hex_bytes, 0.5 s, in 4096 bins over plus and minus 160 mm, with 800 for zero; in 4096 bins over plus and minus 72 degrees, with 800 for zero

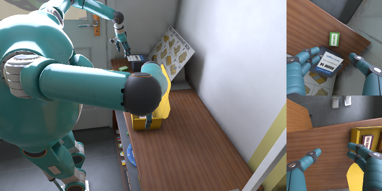R 61 619 644, 0 100 0, -15 0 99, 61, tips 0 -40 145, 12 38 146, -12 38 146. L -84 639 1284, 14 98 11, -65 1 76, 69, tips 0 44 145, 12 -42 146, -12 -42 146. Base. Camera 1533, 5 61 79, 100 -8 0

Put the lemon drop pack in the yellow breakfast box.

8008008008008008008308008008008008008008008008008D1809BC47FB80982D745800800800800800800800800800800800800
